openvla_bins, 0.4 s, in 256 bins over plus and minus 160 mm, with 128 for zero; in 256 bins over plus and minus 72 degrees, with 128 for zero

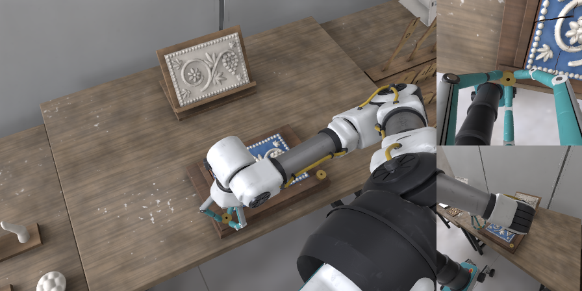R 25 189 982, 0 55 84, 99 -10 7, 21, tips 0 -19 198, 14 7 199, -14 7 199. Base. Camera 997, 0 -55 -84

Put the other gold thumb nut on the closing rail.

127 130 130 128 128 128 9 128 128 128 128 128 128 128 128 128 128 128 128
